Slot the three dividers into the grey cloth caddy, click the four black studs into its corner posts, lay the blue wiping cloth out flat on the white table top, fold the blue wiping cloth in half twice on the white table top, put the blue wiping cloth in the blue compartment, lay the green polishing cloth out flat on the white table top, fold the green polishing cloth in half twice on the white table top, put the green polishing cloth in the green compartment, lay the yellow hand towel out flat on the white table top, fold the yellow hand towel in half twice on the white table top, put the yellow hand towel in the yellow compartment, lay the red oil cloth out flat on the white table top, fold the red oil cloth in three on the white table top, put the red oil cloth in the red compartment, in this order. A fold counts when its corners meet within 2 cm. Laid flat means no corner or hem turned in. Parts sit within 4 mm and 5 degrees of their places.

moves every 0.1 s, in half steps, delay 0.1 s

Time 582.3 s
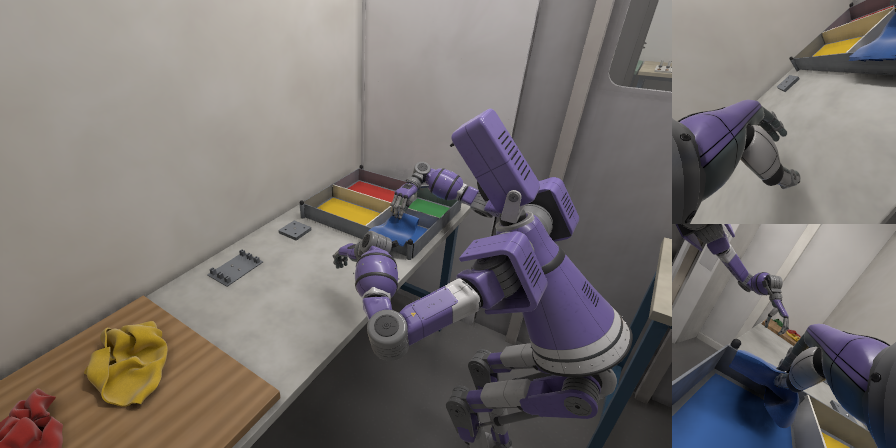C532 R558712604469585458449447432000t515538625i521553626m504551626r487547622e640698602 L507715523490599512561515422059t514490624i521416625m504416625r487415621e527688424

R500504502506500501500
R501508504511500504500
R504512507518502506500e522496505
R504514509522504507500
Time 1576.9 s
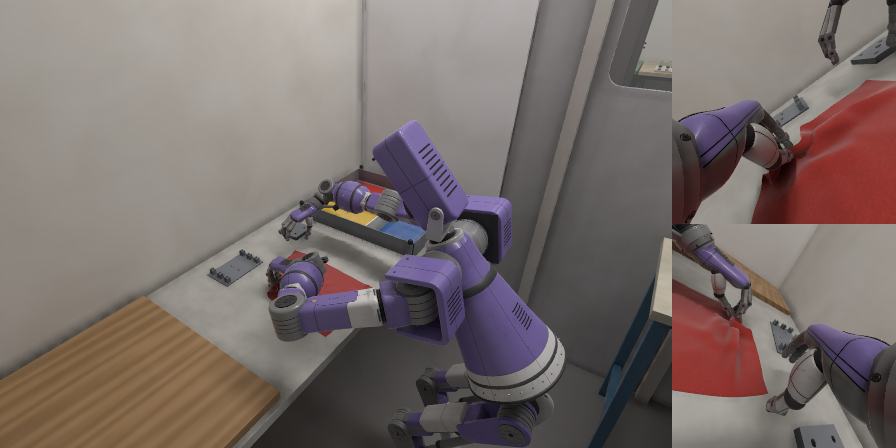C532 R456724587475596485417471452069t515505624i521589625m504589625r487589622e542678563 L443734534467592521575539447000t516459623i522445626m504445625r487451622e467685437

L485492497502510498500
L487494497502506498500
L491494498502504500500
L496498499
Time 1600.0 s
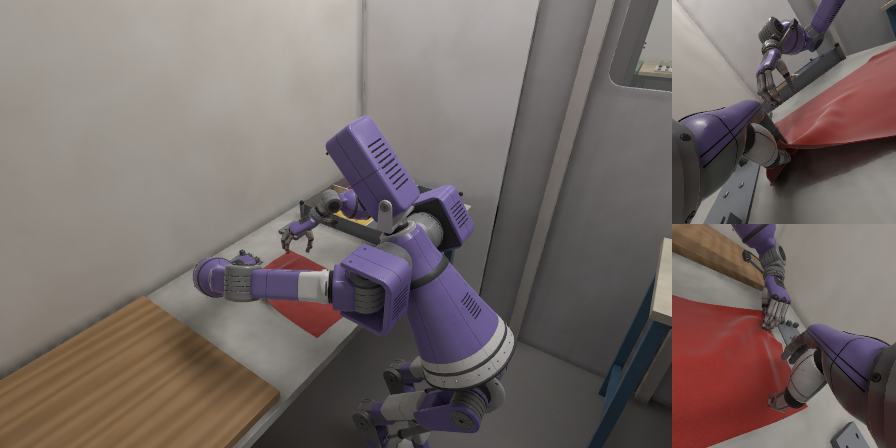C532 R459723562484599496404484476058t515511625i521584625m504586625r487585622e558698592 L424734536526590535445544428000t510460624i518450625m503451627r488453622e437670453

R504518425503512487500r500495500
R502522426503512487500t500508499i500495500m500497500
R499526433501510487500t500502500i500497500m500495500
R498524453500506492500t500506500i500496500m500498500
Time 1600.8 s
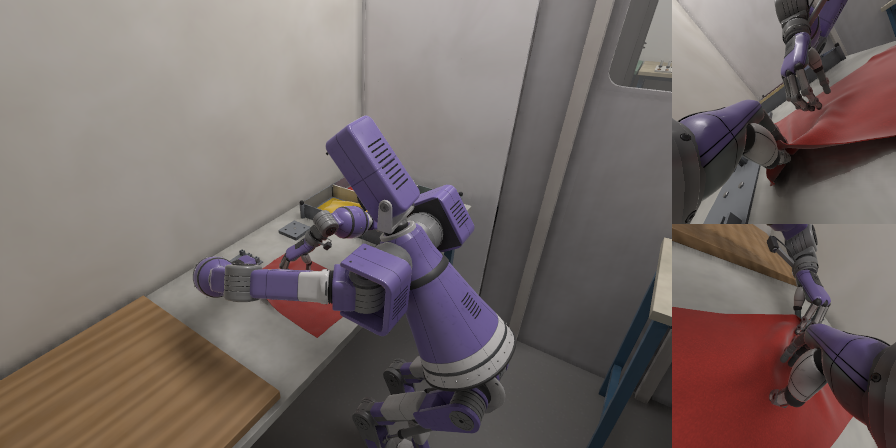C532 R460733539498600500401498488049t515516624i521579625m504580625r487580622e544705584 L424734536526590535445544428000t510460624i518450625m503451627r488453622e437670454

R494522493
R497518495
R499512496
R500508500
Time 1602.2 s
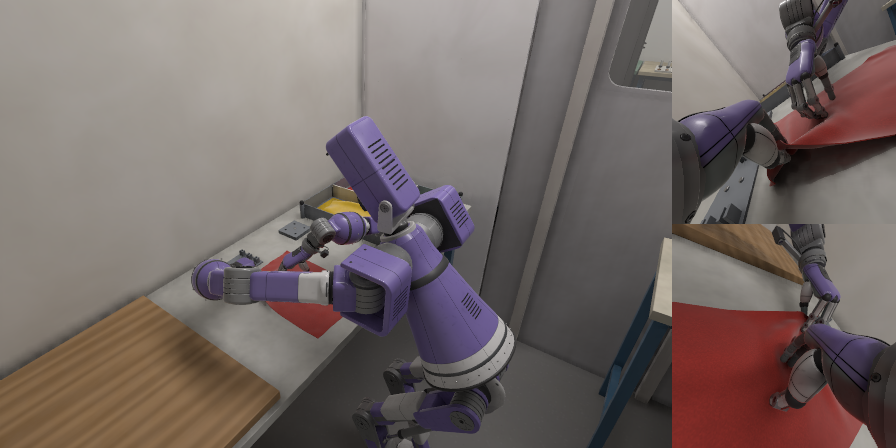C532 R457737535498600500401498487052t513512625i521579625m504580625r487580622e541708582 L423735533526590535446544428000t510460624i518450625m503450627r488453622e436671451

R491508479t503504500i500498500m500499500r500496500 L487504476498496498500e499506478
R489508480t503509499i500496500m500498500r500495500 L489504478
R489508480t502510499i500494500m500497500r500495500 L490506475500498500500
R489508478t502508500r500496500 L491504477
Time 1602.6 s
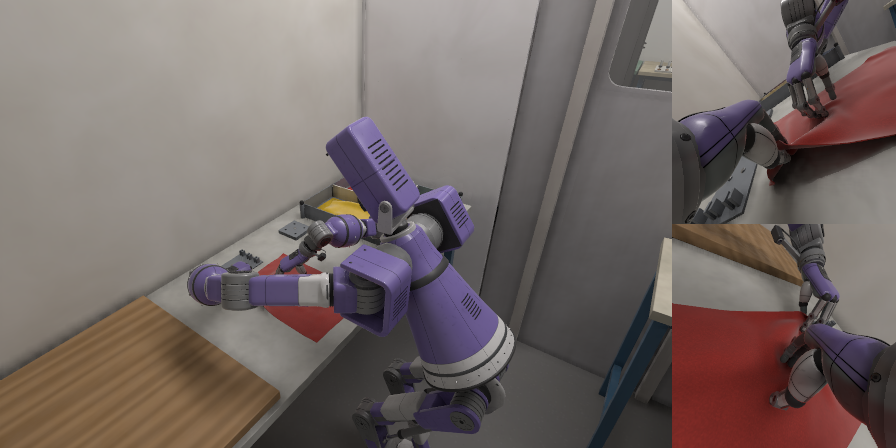C532 R455737530498600500401498487049t514514624i521578625m504579625r487577622e537708579 L420735528525590535448543427000t510460624i518450625m503450627r488453622e436671447

R489508478t501504500m500497500r500496500 L491504477500498500500
R489508478i500498500m500497500r500496500 L489504478
R492508483t501500500m500497500r500496500 L490504482500498500500
R495508487r500497500 L493504487
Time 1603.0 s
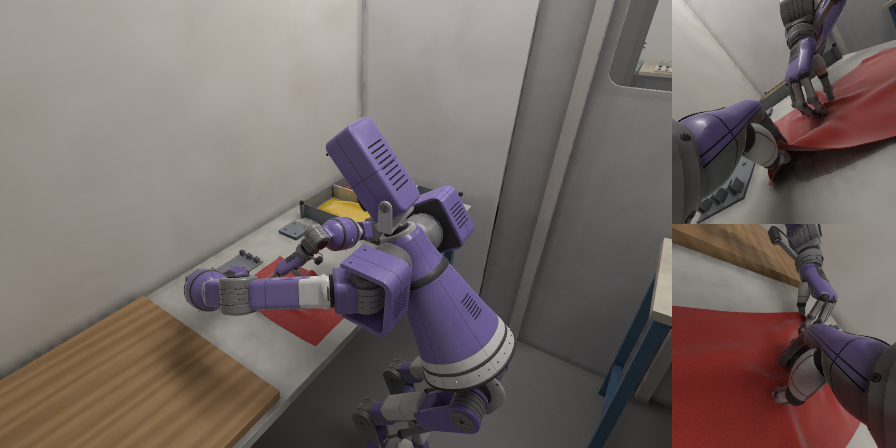C532 R453738526498600500401498487038t514521624i521573625m504575625r487572622e533709576 L419736523525590536448543426000t510460624i518450625m503450627r488453622e436671443

L497502495
R502508498m500499500r500498500
L500502500
Rt502499501
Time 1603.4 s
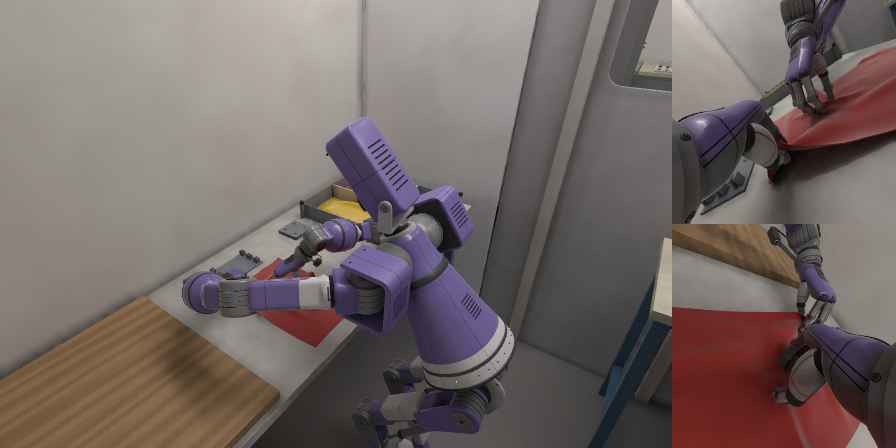C532 R452738524498600500401498487036t513522623i521572625m504573625r487568622e532710575 L418736521524590536449544426000t510460624i518450625m503450627r488453622e436672442

hold
hold
Rm500499500
Ri500499500r500499500
hold
Rt502499500
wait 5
Lt507479492m501509495
Lt506486495i502509497m501505496r499497500
Lt505496499i503500499m501498498r499493500
Lt505502500i503493501m501494499r500493499
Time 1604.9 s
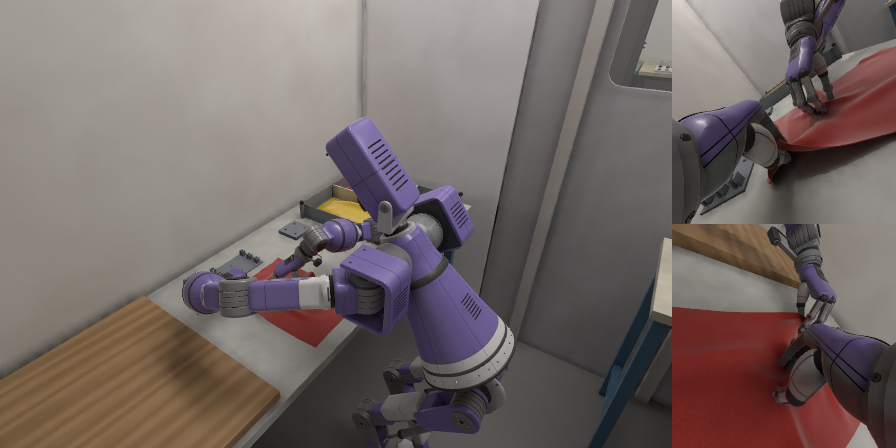C532 R452738524498600500401498487035t513522623i521571625m504572625r487566622e532710575 L418736521524590536449544426000t510460624i518450625m503449627r488452622e436672442

Li502490501m501495498r500493500
Lt505501500i501488501m501495499
Lt502501500i501493500m500498500
Li500500499m500500501
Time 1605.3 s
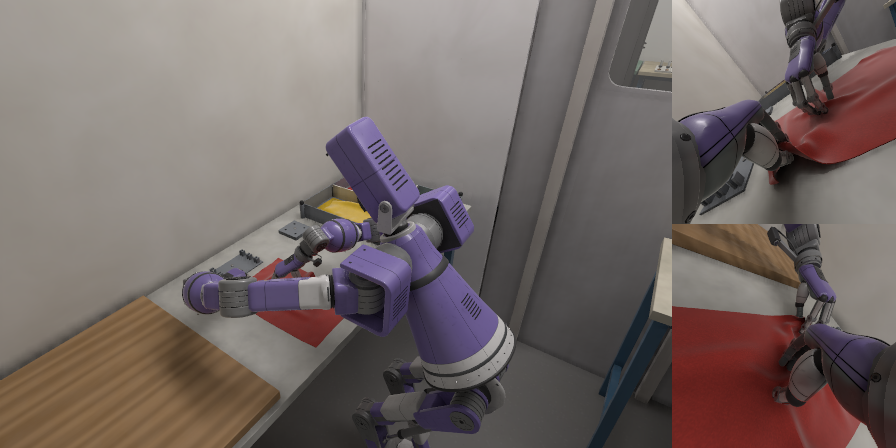C532 R452738524498600500401498487035t513522623i521571625m504572625r487566622e532710575 L418736521524590536449543426004t515462624i521443626m504444625r487444622e436672442

Lt499502500i500502499m500499500r500498500
hold
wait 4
L498500498
L494500499
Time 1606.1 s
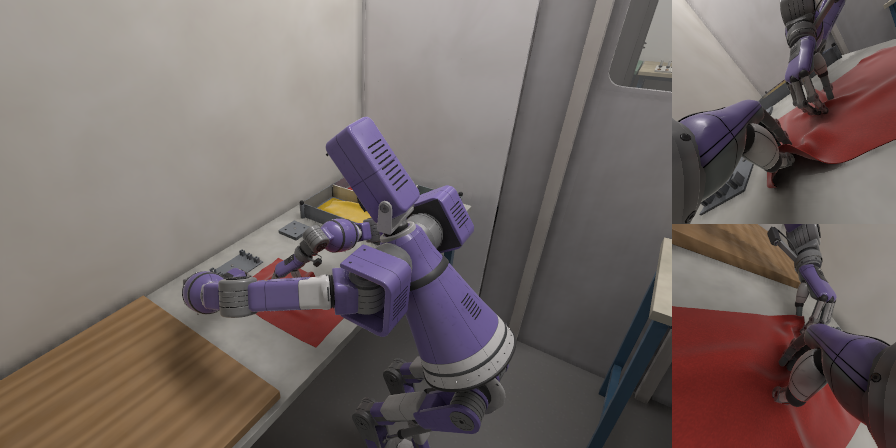C532 R452738524498600500401498487035t513522623i521571625m504572625r487566622e532710575 L418736521524590536449544426007t515465625i521442625m504442625r487441622e436672442

L491500498
L490502500502500500500
L488502501
L488500501502500498500
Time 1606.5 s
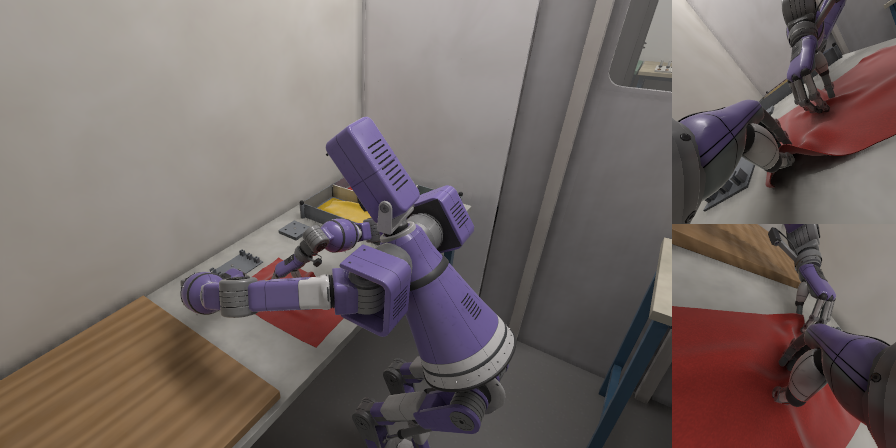C532 R452738524498600500401498487035t513522623i521571625m504572625r487566622e532710575 L416736521525590537449544426007t515465625i521442625m504442625r487441622e436673442

L487500499
L488502501
L488502501502500500500
L488502501
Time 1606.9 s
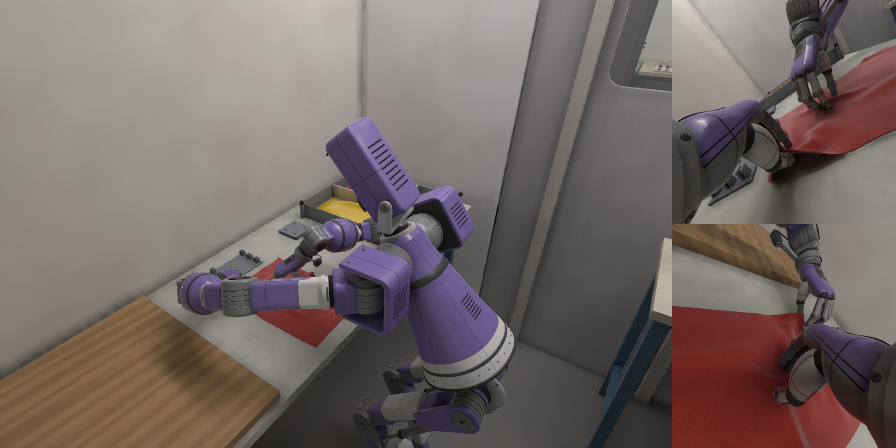C532 R452738524498600500401498487035t513522623i521571625m504572625r487566622e532710575 L413736521526589537449545427007t515465625i521442625m504442625r487441622e436674445

L489502498
L490500500502500500500
L490502500
L490502500502500498500
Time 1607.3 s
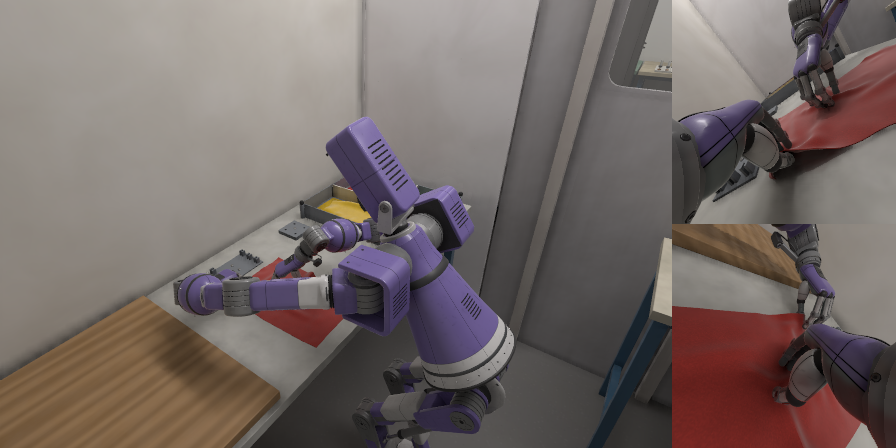C532 R452738524498600500401498487035t513522623i521571625m504572625r487566622e532710575 L411736521526589539450546427007t515464625i521442625m504442625r487441622e436676447

L490502500
L490502500
L490502500
L492504500502500500500
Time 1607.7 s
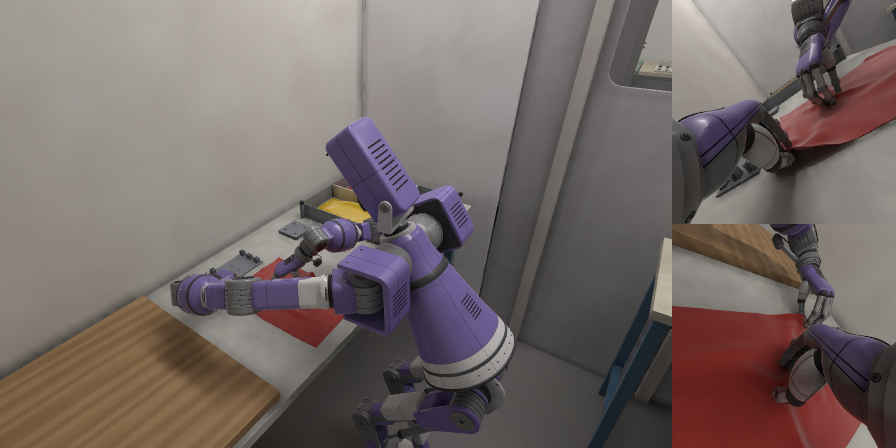C532 R452738524498600500401498487035t513522623i521571625m504572625r487566622e532710575 L409736521527588539450547427007t515464624i521442625m504442625r487441622e437678450

hold
hold
L498502500
hold
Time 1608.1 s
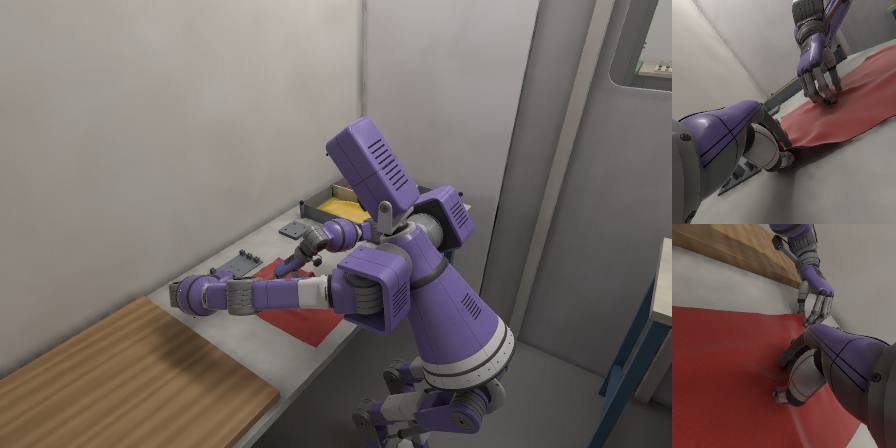C532 R452738524498600500401498487035t513522623i521571625m504572625r487566622e532710575 L408737521527588540450548428006t515463624i521442625m504442625r487441622e437680452

hold
L498502500500498500500t499503501
L496502501500496500500
L494500501500494500500
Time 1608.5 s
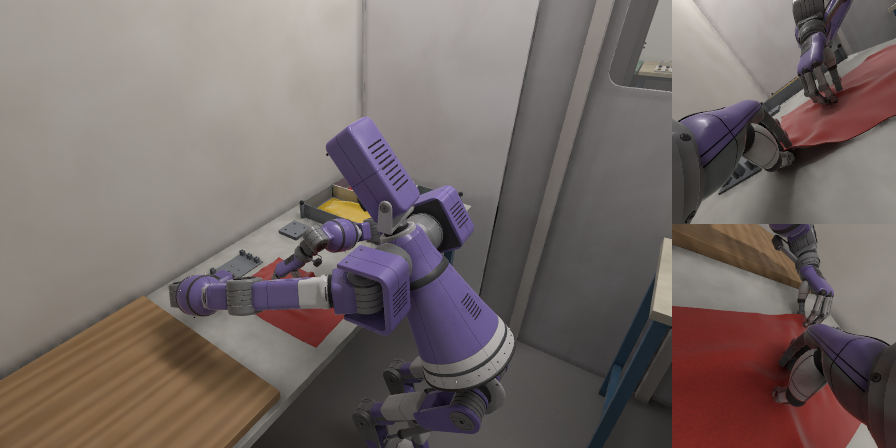C532 R452738524498600500401498487035t513522623i521571625m504572625r487566622e532710575 L408737521527588540451548427005t516462624i521442625m504442625r487441622e437680452

L494500501500492500500t498504501
L492500502500490500500
L490502500500490500500
L490502502500492500500t499504500
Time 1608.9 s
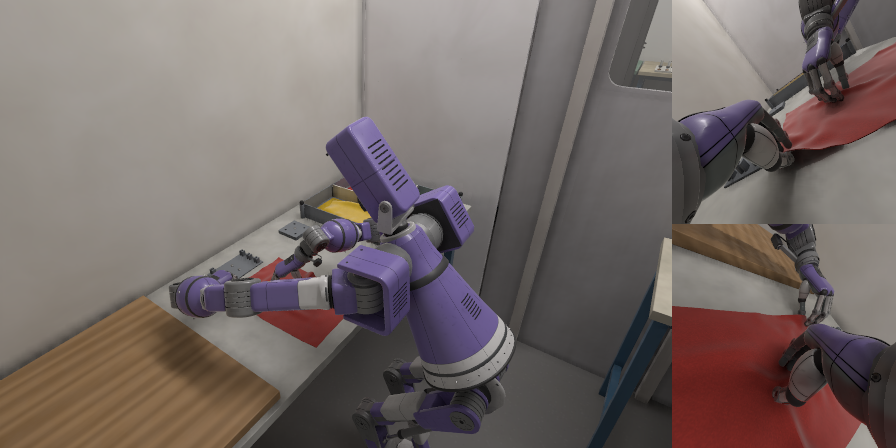C532 R452738524498600500401498487035t513522623i521571625m504572625r487566622e532710575 L406736521524588542456548424007t515464625i521442625m504442625r487441622e437679449

L493502504500492500500
L493502504500492500500
L490502502500490500500
L491500504500490500500t499503501
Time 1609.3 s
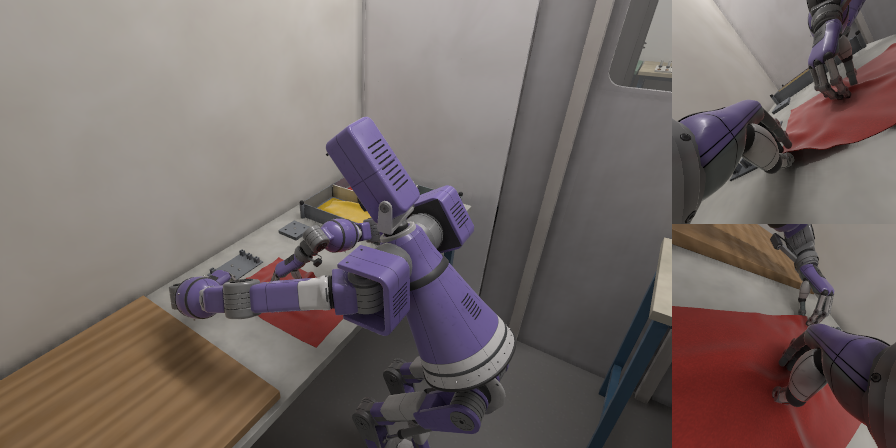C532 R452738524498600500401498487035t513522623i521571625m504572625r487566622e532710575 L404736522521588543460548422007t515464624i521442625m504442625r487441622e437678447

L493500504500492500500
L492500502500492500500
L492500502500490500500
L490500502500490500500t499502501
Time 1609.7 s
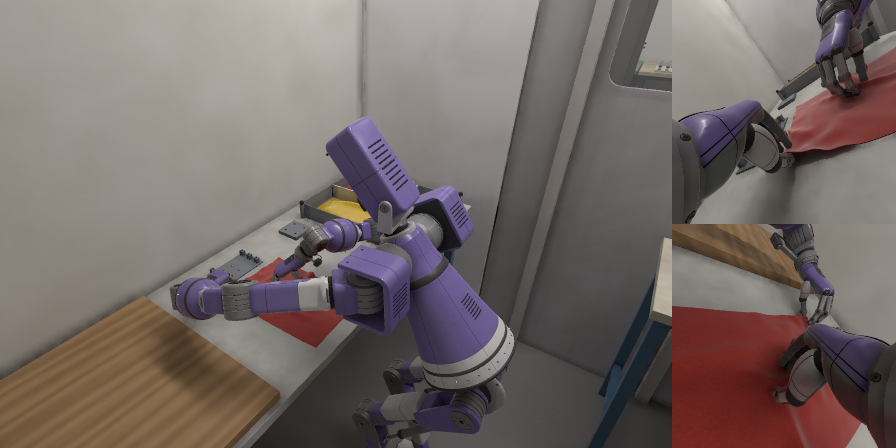C532 R452738524498600500401498487035t513522623i521571625m504572625r487566622e532710575 L403736522518588544466548419008t515465624i521442625m504442625r487441622e436677445

L490500502500492500500
L492500502500492500500
L492502502500492500500t500501500
L494502501500494500500t499500500
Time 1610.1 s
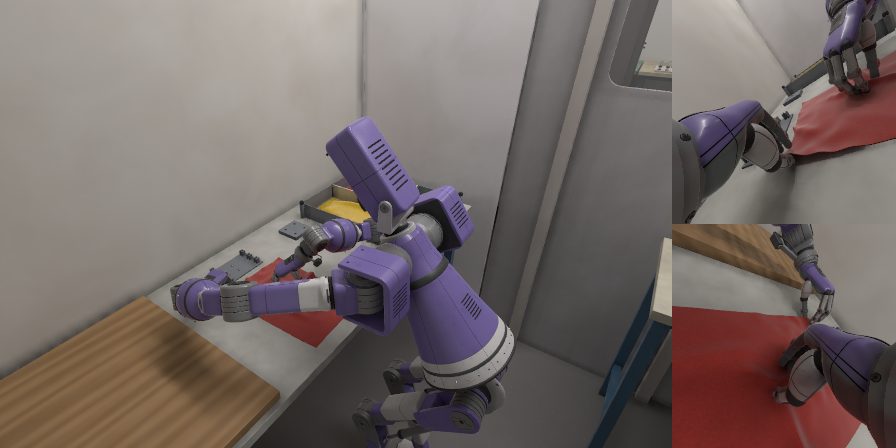C532 R452738524498600500401498487035t513522623i521571625m504572625r487566622e532710575 L401736523516588545472548417009t514466625i521442625m504442625r487441622e436676443

L496500501500496500500t500499500
hold
L498500502502498500500
hold
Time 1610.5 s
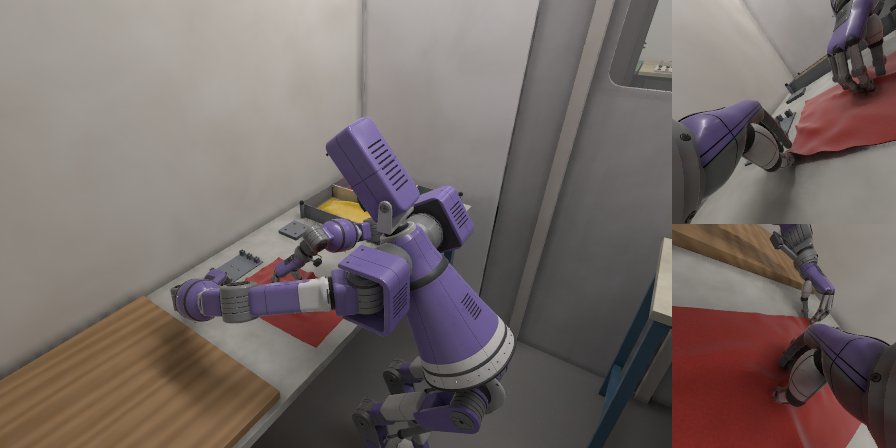C532 R452738524498600500401498487035t513522623i521571625m504572625r487566622e532710575 L400736523514588545474548416008t514465625i521442625m504442625r487441622e436676442

L500502500500500500500t501499499
Li500501500m500501500r500501500
L500500500498504500500
L498500500498508500500t500499500
L498500500498512500500t500496499i499502499r500505500
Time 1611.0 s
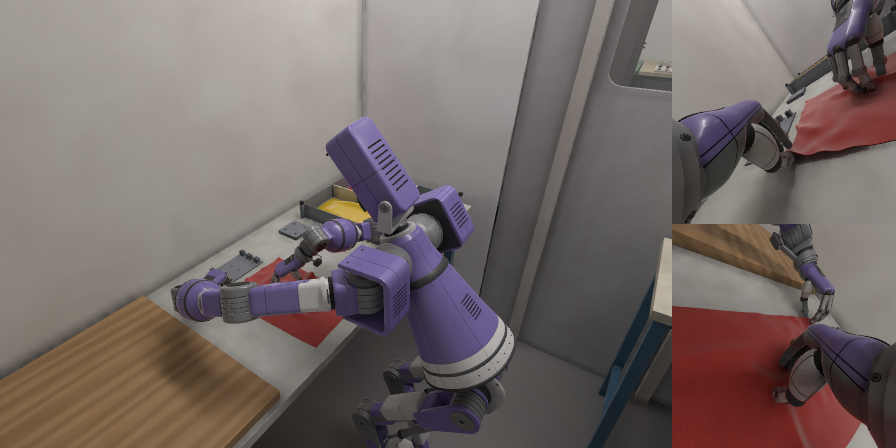C532 R452738524498600500401498487035t513522623i521571625m504572625r487566622e532710575 L400736523514588545473548416006t515464624i521443625m504443625r487442622e436676442

L498502498498514500500t500499500i500502500m500502500r500502500
L498502500497516503500t500497499i500502499m500501499r500505500
L498504500497516503500t501491497i500505498m500503499
L494504501496516501500t502484494i499509496m500504498r500503500
